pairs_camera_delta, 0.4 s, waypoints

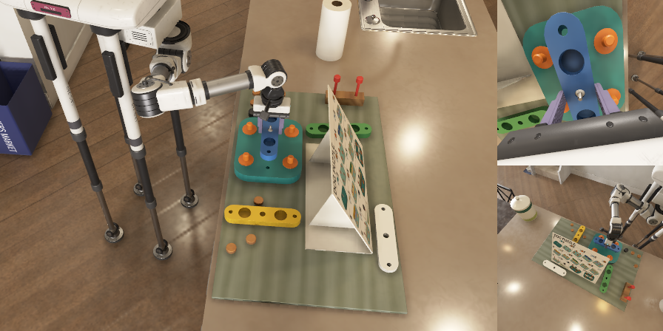R 70 -117 1563, -1 66 75, -100 -7 5, 53. Base. Camera 1226, 1 -65 -76

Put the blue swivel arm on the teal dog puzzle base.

position x=+0 y=+6 z=+8 rotation rx=+0.1 ry=+0.1 rz=-0.1 grip=-10 | base forward=+0 left=+0 turn_left=+0.0
